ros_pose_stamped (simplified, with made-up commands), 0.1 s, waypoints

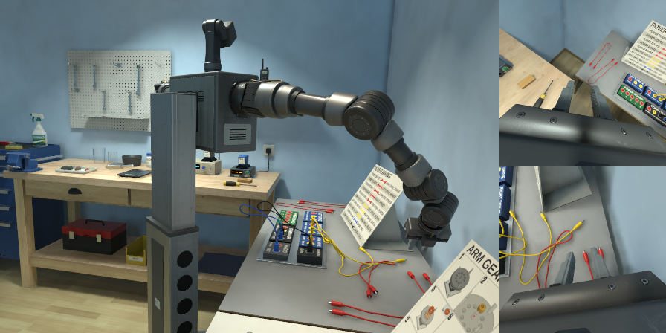R 378 -676 111, 47 44 -77, 67 -74 -1, 30. L 474 365 426, 64 -29 -71, -42 -91 0, 32. Base. Camera -670 -1163 513, 61 78 -16, 79 -61 3
right_pose: {position: {x: 0.3782, y: -0.6761, z: 0.1109}, orientation: {x: -0.878, y: -0.335, z: -0.318, w: 0.128}}
right_gripper: {position: 0.0302}
left_pose: {position: {x: 0.4743, y: 0.3652, z: 0.4257}, orientation: {x: 0.903, y: -0.197, z: 0.374, w: 0.081}}
left_gripper: {position: 0.0323}
base: {forward: 0.0000, left: 0.0000, turn_left: 0.000}

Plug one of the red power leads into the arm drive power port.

right_pose: {position: {x: 0.3760, y: -0.6767, z: 0.0703}, orientation: {x: -0.876, y: -0.340, z: -0.318, w: 0.123}}
left_pose: {position: {x: 0.4739, y: 0.3665, z: 0.4258}, orientation: {x: 0.904, y: -0.193, z: 0.374, w: 0.079}}
base: {forward: 0.0011, left: 0.0000, turn_left: 0.000}
